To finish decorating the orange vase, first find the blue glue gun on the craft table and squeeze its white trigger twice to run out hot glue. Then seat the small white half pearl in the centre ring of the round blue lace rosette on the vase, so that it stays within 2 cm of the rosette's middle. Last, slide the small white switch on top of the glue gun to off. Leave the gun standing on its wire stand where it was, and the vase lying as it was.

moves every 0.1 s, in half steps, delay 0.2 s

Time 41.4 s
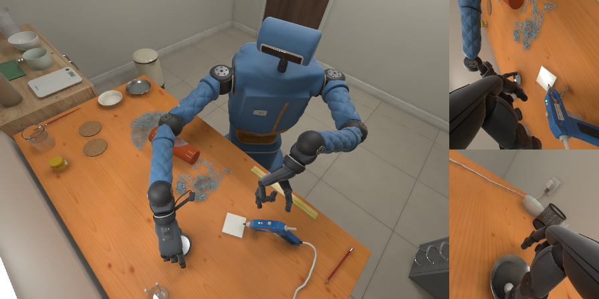C554 R468693288503599488521488403052t517499624i528593625m506544575r487540567e453655394 L541656313506567426594471482046t517496623i527412625m506456574r487460566e620642379

R507496491
R508496494
R506496493
R506496493
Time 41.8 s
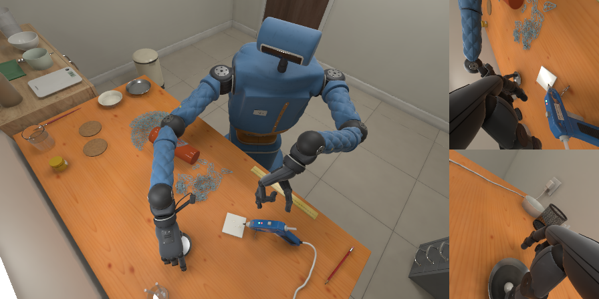C554 R469693286503599488521488403052t517499624i528593625m506544575r487540567e456654392 L541656313506567426594471482046t517496623i527412625m506456574r487460566e620642379

hold
R503496503
hold
hold
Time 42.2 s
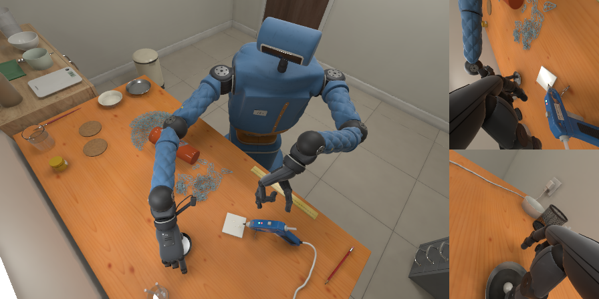C554 R469692285503599488521488403052t517499624i528593625m506544575r487540567e458654391 L541656313506567426594471482046t517496623i527412625m506456574r487460566e620642379

R501482513t500504499i500496498
R498468520502500501500t500508494i499490490
R498468520506500502500t500512487i499488486
R501478517512500503500t500512486i499489487
R502490515515498504500t500510490i499490493
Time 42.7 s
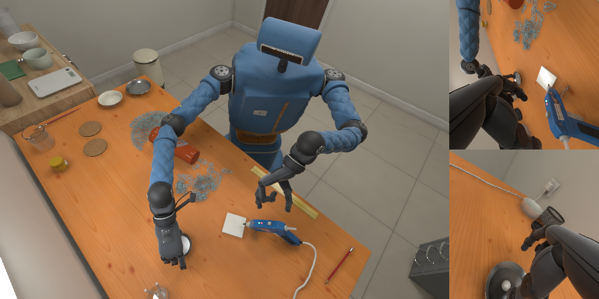C554 R469688288502600491521491403034t517511615i527580614m506544575r487540567e456652392 L541656313506567426594471482046t517496623i527412625m506456574r487460566e620642379

R502500515518498503500t500510495i499490497
R502506515518500503500t500509498i499490499
R504510516517500505500t500511499i499490500
R502512515513500504500i499495500
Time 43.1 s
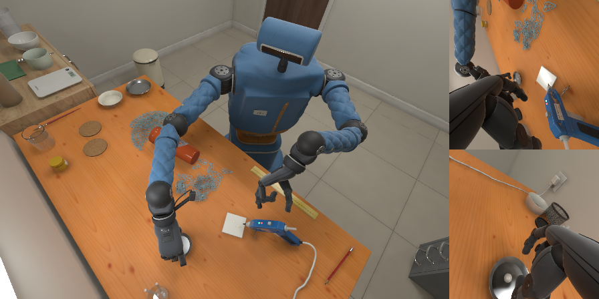C554 R469688290500600503522503402018t517521608i526569609m506544575r487540567e460649389 L541656313506567426594471482046t517496623i527412625m506456574r487460566e620642379

R502512513510500503500t500506500i500496500
R502508509t500495500i500498499
R503502505t500500499i499492497m500500498r500500498
Rt500501500i500499500m500499500r500500499
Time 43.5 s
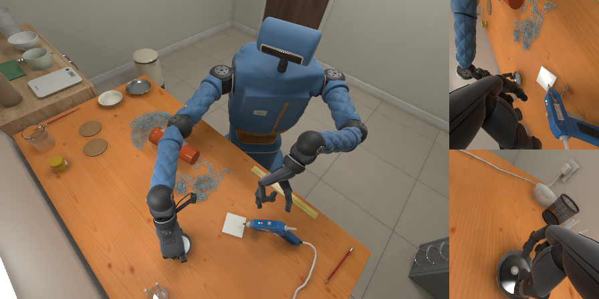C554 R469692292498599511522511403009t517527608i525562608m506544575r487540567e464649387 L541656313506567426594471482046t517496623i527412625m506456574r487460566e620642379

Rm500500501r500500501
Rt500501500i500502501m500500501r500500501
Rt501504498i500495498m500500498r500500499
Rt500501500i500501500m500501500r500500499
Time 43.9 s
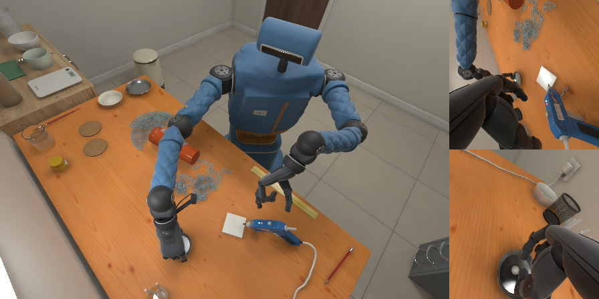C554 R469692292498599510522511403006t517529608i525561609m506544575r487540567e464649387 L541656313506567426594471482046t517496623i527412625m506456574r487460566e620642379

Rt500501501i500502501m500500501r500500501
R502496507m500500501r500500501
R502496509
hold
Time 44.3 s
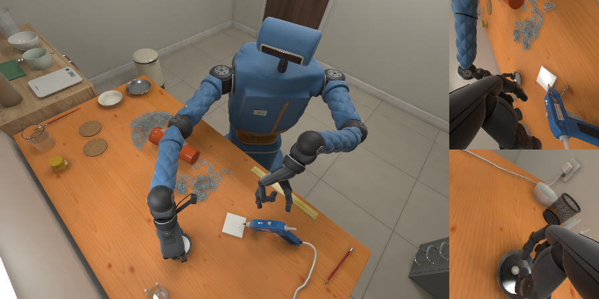C554 R469692292498599510522511403005t518531608i525561609m506544575r487540567e463649387 L541656313506567426594471482046t517496623i527412625m506456574r487460566e620642379

hold
hold
R505508505
R502518507
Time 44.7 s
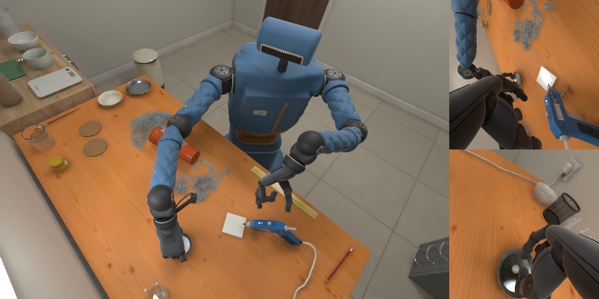C554 R468692293498599510522511403005t518531608i525561609m506544575r487540567e463649388 L541656313506567426594471482046t517496623i527412625m506456574r487460566e620642379

R500518508
R502514507
R502506507
R502502509
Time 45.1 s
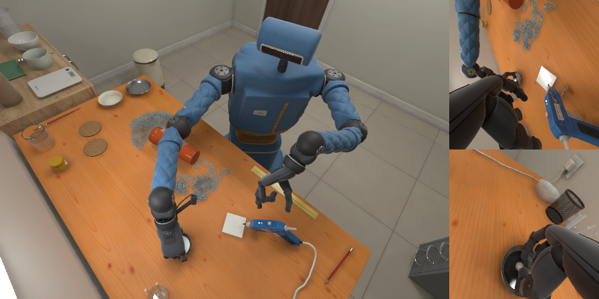C554 R468696293498599510522511403005t518531608i525561609m506544575r487540567e462652388 L541656313506567426594471482046t517496623i527412625m506456574r487460566e620642379

hold
R502498509
R501496511
R501496511
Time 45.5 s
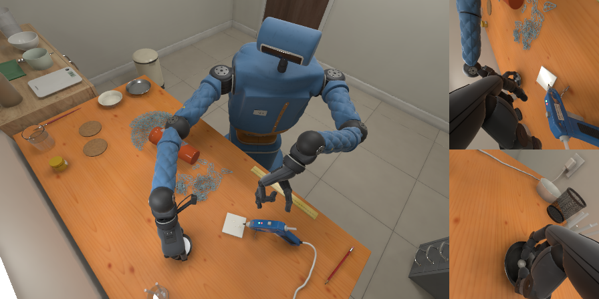C554 R468697294498599510522511403005t518531608i525561609m506544575r487540567e460652389 L541656313506567426594471482046t517496623i527412625m506456574r487460566e620642379

hold
hold
R501496504
hold
hold
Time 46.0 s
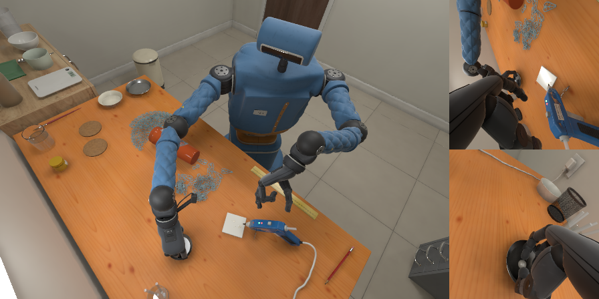C554 R468697295498599510522511403005t518531608i525561609m506544575r487540567e459653390 L541656313506567426594471482046t517496623i527412625m506456574r487460566e620642379

R504496499
R505496497
R504498499
R504502501
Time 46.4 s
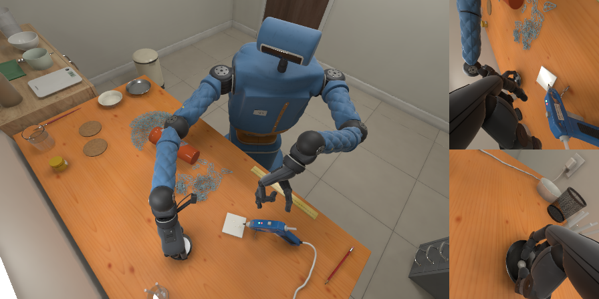C554 R468697294498599510522511403005t518531608i525561609m506544575r487540567e460653389 L541656313506567426594471482046t517496623i527412625m506456574r487460566e620642379

R503504503
R503504505
Ri500501500
L501498502
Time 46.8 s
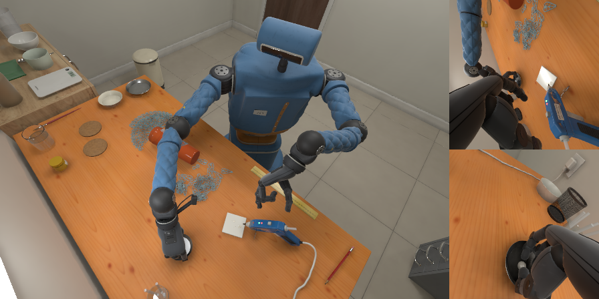C554 R468697294498599510522510403004t517531608i525561609m506544575r487540567e460653389 L541656313506567426594471482046t517496623i527412625m506456574r487460566e620642379

hold
hold
Rt500505500i500496501
hold
R501504504i500495500
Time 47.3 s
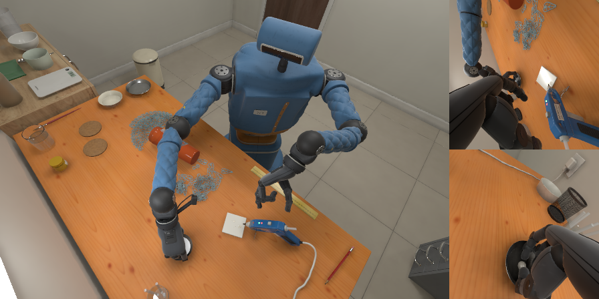C554 R468698294498599510522510403003t517532608i525560609m506544575r487540567e461653389 L541656313506567426594471482046t517496623i527412625m506456574r487460566e620642379

Rt500500499i500499499
Rt501503498i500496498m500500499r500500499
Rt501506496i499494496m500500497r500500497
Rt501508497
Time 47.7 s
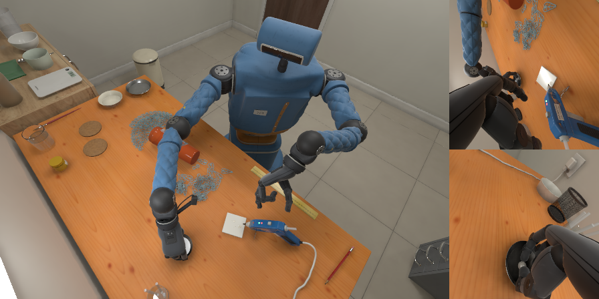C554 R469698294498599510522510403001t517533608i525558609m506544574r487540566e461653389 L541656313506567426594471482046t517496623i527412625m506456574r487460566e620642379

Ri499493497m500500497r500500497
Rm500500497r500500497
Rm500500497r500500497
hold
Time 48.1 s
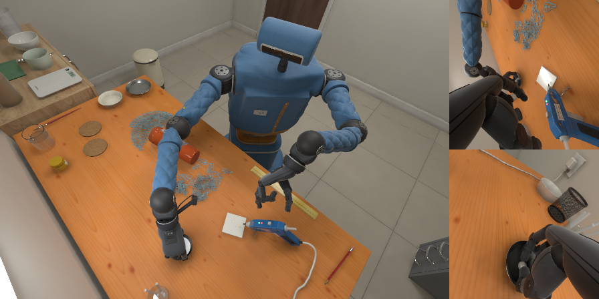C554 R469698294498599510522510403001t517533608i525558609m506544571r487540563e461653389 L541656313506567426594471482046t517496623i527412625m506456574r487460566e620642379

R500496506m500500497r500500497
R500486506
R499476512
R496470522t502508496i499493496m500500497r500501498
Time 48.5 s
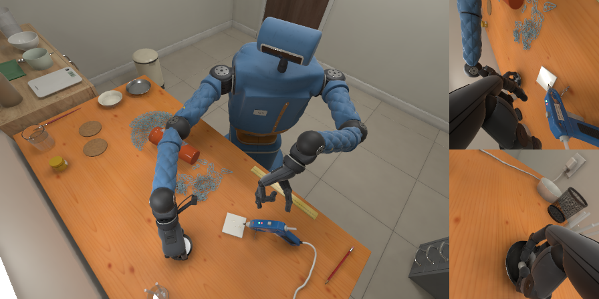C554 R468697294498599511522511403001t516533608i525558610m506544567r487540559e461653389 L541656313506567426594471482046t517496623i527412625m506456574r487460566e620642379

R491476533e467492520
R489488540
R487494546m500501498r500501499
R486496548
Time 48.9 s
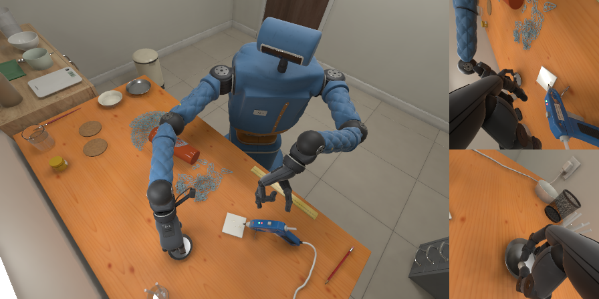C554 R466693300497599510522510403001t517534608i525558610m506544564r487541557e452651394 L541656313506567426594471482046t517496623i527412625m506456574r487460566e620642379

R485498546
R484500543
R480502542
R476504541
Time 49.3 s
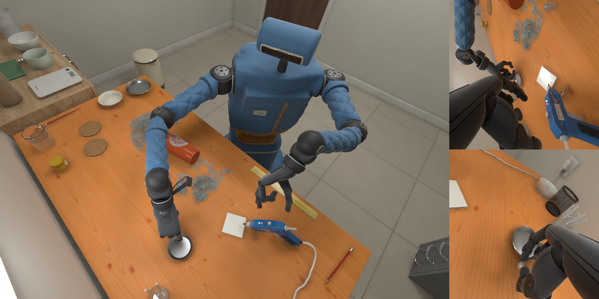C554 R462693310498599510522510403001t517534608i525558610m506545563r487542557e443653403 L541656313506567426594471482046t517496623i527412625m506456574r487460566e620642379

R476504539
R476504539500498500500
R479504538499494502500
R484500535496488505500
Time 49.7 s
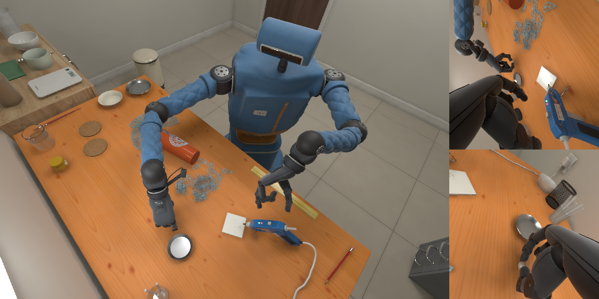C554 R456695318497599510523510403001t517534608i525558610m506545563r487542557e436654411 L541656313506567426594471482046t517496623i527412625m506456574r487460566e620642379

R489498532496482507500
R489498532496480507500
R487498532496480507500
R489496532494480507500
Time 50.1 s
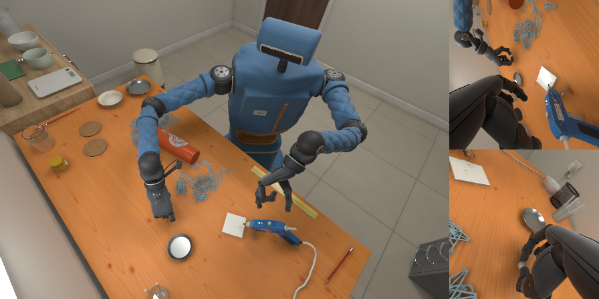C554 R453696325491599506535508407001t517534608i525558610m506545563r487542557e431654419 L541656313506567426594471482046t517496623i527412625m506456574r487460566e620642379

R491496533494480507500
R489496532496482507500
R491496533496482507500
R491498533496480507500
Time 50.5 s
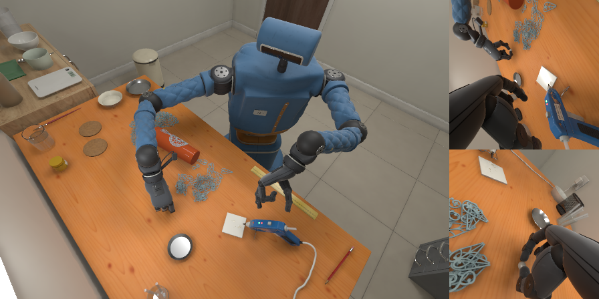C554 R450695331486599500546507412001t517534608i525558610m506545563r487542557e427654426 L541656313506567426594471482046t517496623i527412625m506456574r487460566e620642379

R491498533494480507500
R491496533494482507500
R492496535496482507500
R492496535495480509500
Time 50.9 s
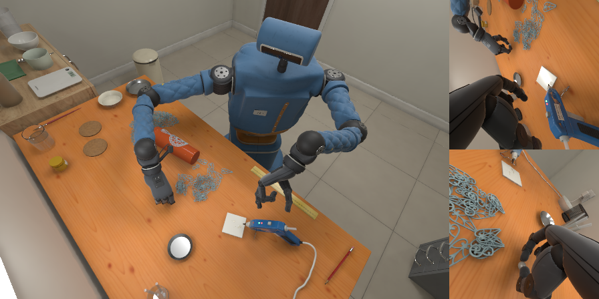C554 R447696337481598494558506419001t517534608i525558610m506545563r487542557e424653433 L541656313506567426594471482046t517496623i527412625m506456574r487460566e620642379

R493496533494480507500
R495496534494480507500
R495498534496480507500
R494498536496482507500
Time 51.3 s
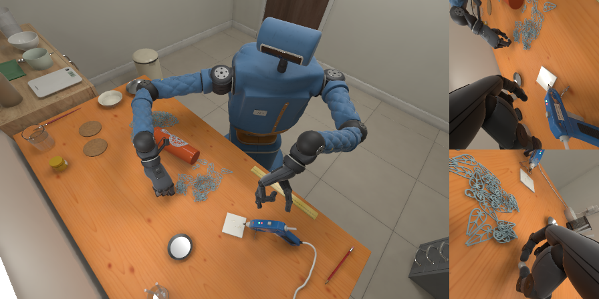C554 R445695344477596486570506429001t517534608i525558610m506545563r487542557e422651441 L541656313506567426594471482046t517496623i527412625m506456574r487460566e620642379

R494496536496482507500
R495496534496480507500
R495496534494480507500
R496498534494482507500
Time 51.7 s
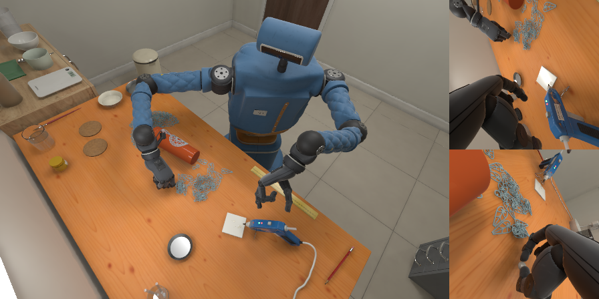C554 R444695351474594479579509439001t517534608i525558610m506545563r487542557e421649449 L541656313506567426594471482046t517496623i527412625m506456574r487460566e620642379

R496498536496482507500
R496498536496480507500
R496496536494480507500
R496496534494480507500t503507497r500501500
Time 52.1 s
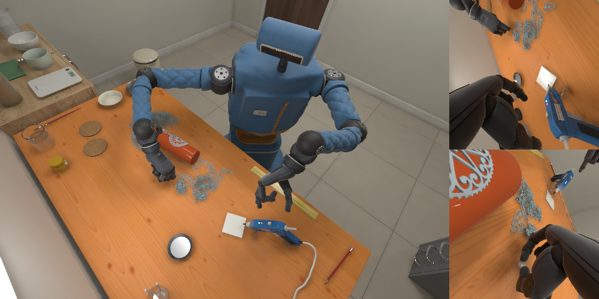C554 R442696358473592471587511451001t517534608i525558610m506545563r487542557e420646457 L541656313506567426594471482046t517496623i527412625m506456574r487460566e620642379

R496496536496482507500
R494498542496486505500e502496530
R495498540499492504500
R497496532t502508496i499492495
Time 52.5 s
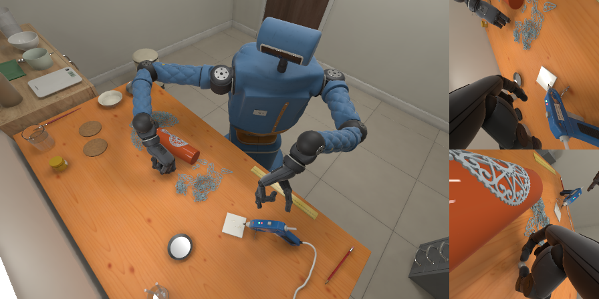C554 R441695367472589464592513463000t518536607i525554608m506545563r486543557e421643465 L541656313506567426594471482046t517496623i527412625m506456574r487460566e620642379

R498498520t500504499i500497499
R502496501500500500500t498498502i500501503m500499512r500497510
Rt498501502i500499503
Rt499502502
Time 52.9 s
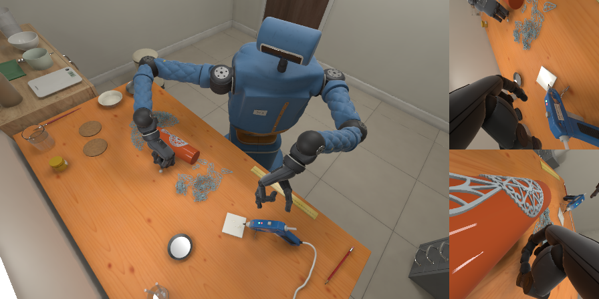C554 R440695370472589464592514464000t518539606i524552607m506544566r487542559e421642469 L541656313506567426594471482046t517496623i527412625m506456574r487460566e620642379

Rt500504500
Rt501502499i500497498
Rt501504497i500494496m500500498r500500498
R501492498505500495500t501502498i500497497
R499486496516500488500t500496500i500504500m500500499r500500499
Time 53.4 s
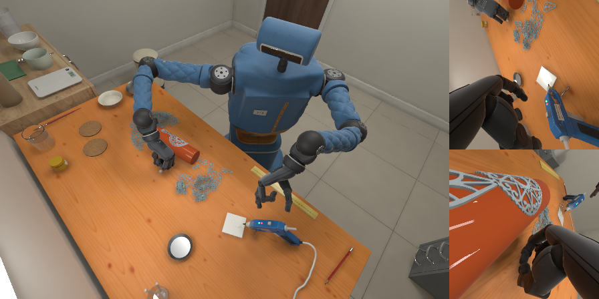C554 R440695370472589464592514464000t517540608i524551609m506544575r487540566e421642468 L541656313506567426594471482046t517496623i527412625m506456574r487460566e620642379

R498484491523500484500t500491502i501511501m500500501r500500502
R498484491526500480500t500490502i501511501m500500502
R499486489527500479500t500493500
R497490489527500479500
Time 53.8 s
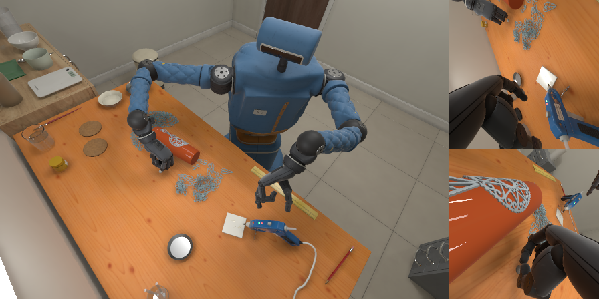C554 R440693368483596478594509466002t517533609i525560609m506544574r487540566e420645460 L541656313506567426594471482046t517496623i527412625m506456574r487460566e620642379

R497492489526500480500
R498492491523500484500
R502494494515500490500
hold
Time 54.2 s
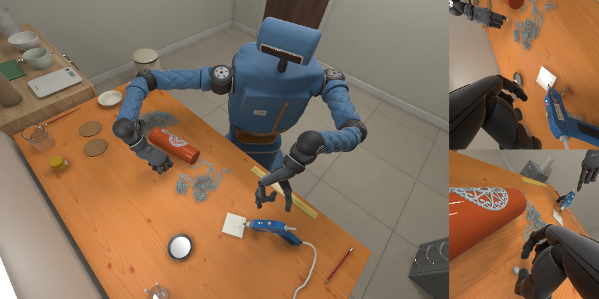C554 R440692366497600496594501467007t517530608i525562609m506544575r487540567e421648448 L541656313506567426594471482046t517496623i527412625m506456574r487460566e620642379

R501496502
hold
hold
hold
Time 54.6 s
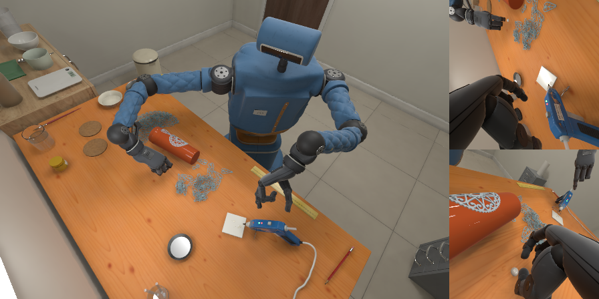C554 R440692366500600500594500467007t517530608i525562609m506544575r487540567e421649446 L541656313506567426594471482046t517496623i527412625m506456574r487460566e620642379

R500498500
R501498498
hold
hold
R500512500
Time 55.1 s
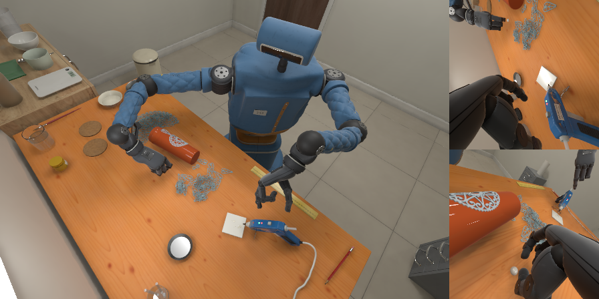C554 R440692365500600500594500467007t517530608i525562609m506544575r487540567e421649445 L541656313506567426594471482046t517496623i527412625m506456574r487460566e620642379

R498526499
R499526502
R501518502
R501512502
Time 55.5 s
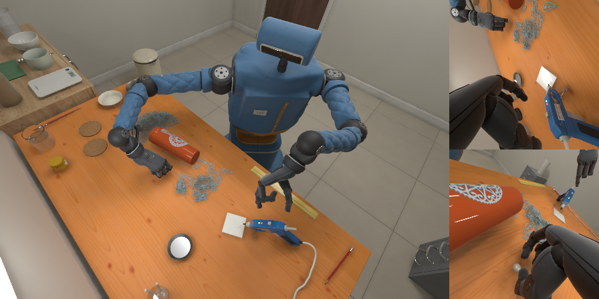C554 R439697365500600500594500467007t517530608i525562609m506544575r487540567e421650445 L541656313506567426594471482046t517496623i527412625m506456574r487460566e620642379

R502508501
hold
R501500502
hold
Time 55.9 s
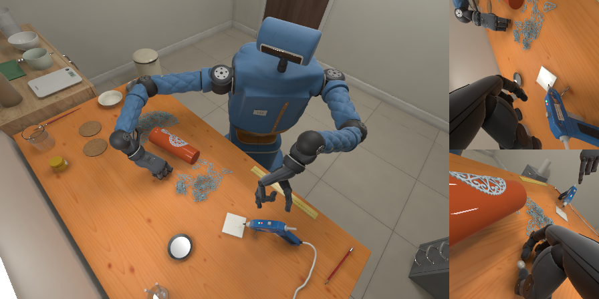C554 R439699365500600500594500467007t517530607i525562609m506544575r487540567e421650445 L541656313506567426594471482046t517496623i527412625m506456574r487460566e620642379

Ri500501500
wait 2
Rt500503500i500498500
Rt500505500i500496500
Ri500496500
Ri500496500
Rt500498500i500500501
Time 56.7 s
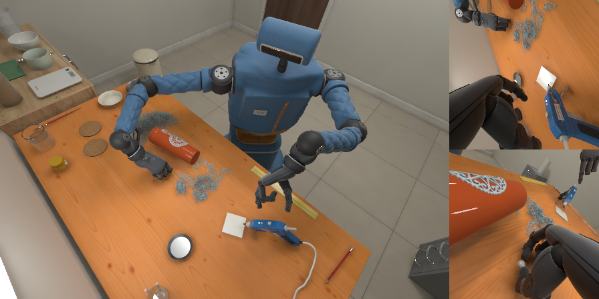C554 R439699365500600500594500467002t517534607i525560608m506544575r487540567e421650445 L541656313506567426594471482046t517496623i527412625m506456574r487460566e620642379

Rt500500499i500498499m500500499r500500499
Rt501503498i500496497m500500497r500500497
Rt501506498i500493497
Rm500500497r500500497
Rm500500497r500500497
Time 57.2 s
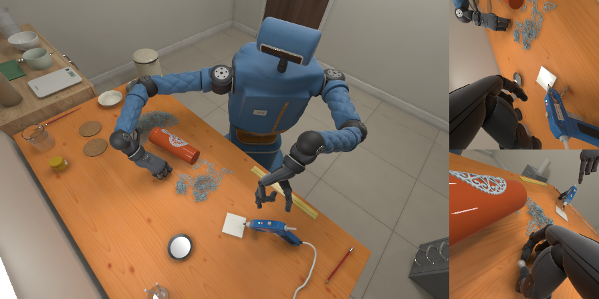C554 R439699365500600500594500467002t517533607i525559608m506544573r487540565e421650445 L541656313506567426594471482046t517496623i527412625m506456574r487460566e620642379

Rm500500497r500500497
R501498502m500500497r500500497
R501494502
R501492502m500500497r500501497
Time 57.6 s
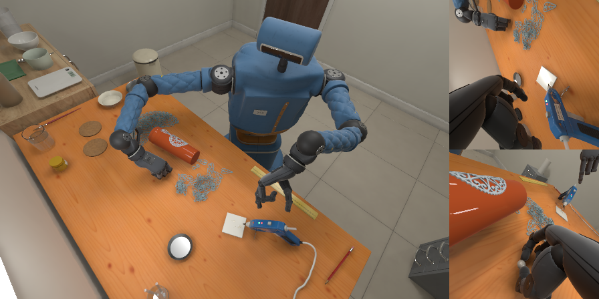C554 R439699365500600500594500467002t517533607i525558609m506544569r487540561e421650445 L541656313506567426594471482046t517496623i527412625m506456574r487460566e620642379

R503488503495500503500t501508497m500500497
R503488503490500506500
R503490503487500509500m500500497r500501498
R501492502487500511500
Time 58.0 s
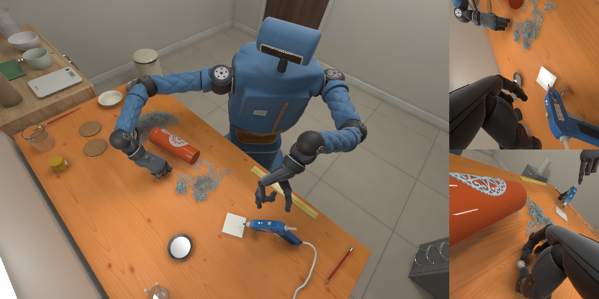C554 R439698365498600498594501467002t517533608i525558609m506544566r487541558e421649447 L541656313506567426594471482046t517496623i527412625m506456574r487460566e620642379

R503494503487500511500
R503494503487500511500
R503494503487500509500
R503494503487500509500
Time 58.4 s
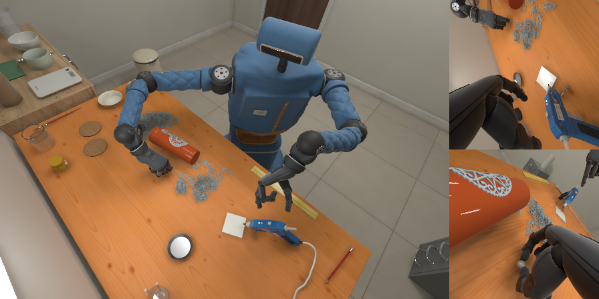C554 R439697365490599487594505466001t517533608i525558609m506544563r487542556e421647452 L541656313506567426594471482046t517496623i527412625m506456574r487460566e620642379

R503494503487500511500
R503494505487500511500
R503494505487500509500t501505498i500495498m500501500r500501500
R503494505487500511500
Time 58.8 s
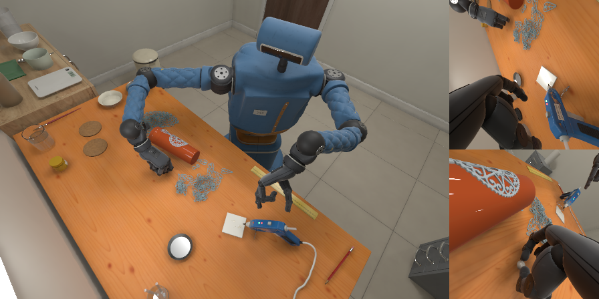C554 R439696365482596477593509466000t518539605i525553606m506544563r487542556e420645457 L541656313506567426594471482046t517496623i527412625m506456574r487460566e620642379

R502498501502500499500t499500503i500499503m500500512r500498510
Rt499501503i500499503
R502498501t500502502i500498502
Rt500501499i500499499m500500502
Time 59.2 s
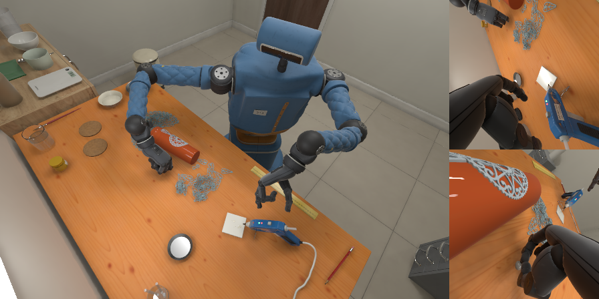C554 R439696365481595476593510465000t517539607i524552608m506544570r487541562e420645458 L541656313506567426594471482046t517496623i527412625m506456574r487460566e620642379

Rt501504497i500495497m500500498r500500499
R502496501501502498500t501505497r500500498
R502492501506512493500t501500499i500500499r500500499
R500490500509520490500t501493500i501508500m500500501r500500501
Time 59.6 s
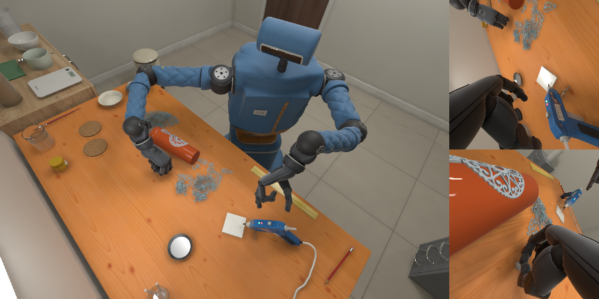C554 R439696365482595476593509465000t517540607i524551608m506544574r487540566e420645458 L541656313506567426594471482046t517496623i527412625m506456574r487460566e620642379

R500488500510524488500t500490501i501512501m500500502r500500502
R500490500510526486500t500491501
R500492500510528486500
R500494500510528486500
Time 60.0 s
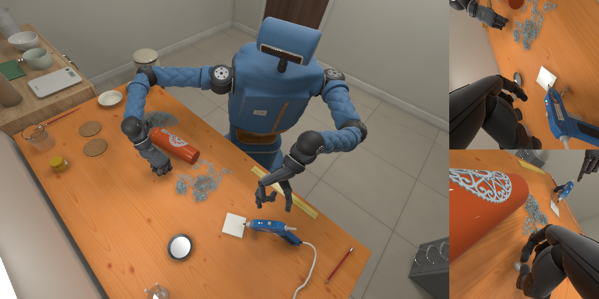C554 R439695365486598485588505452002t517533607i525560609m506544574r487540566e420645457 L541656313506567426594471482046t517496623i527412625m506456574r487460566e620642379

R500492500510528486500
R499492502510526488500
R501494502510524488500
R502496501507520490500
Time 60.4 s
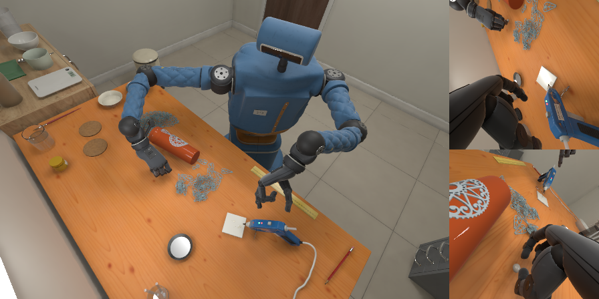C554 R439694365495600495576501435007t517530608i525563609m506544575r487540567e420645457 L541656313506567426594471482046t517496623i527412625m506456574r487460566e620642379

R502496501504510495500
hold
hold
R499508502
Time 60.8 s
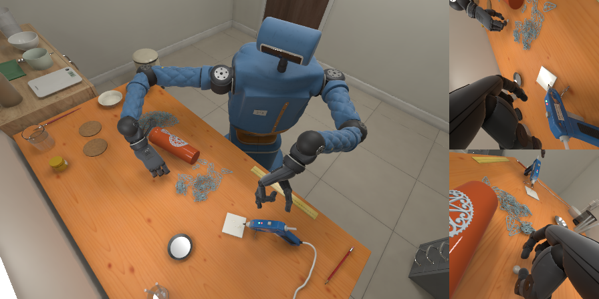C554 R439694365501600500568500426007t517530608i525563609m506544575r487540567e420645457 L541656313506567426594471482046t517496623i527412625m506456574r487460566e620642379

R499520502
R499520502
R501512502
R502506501
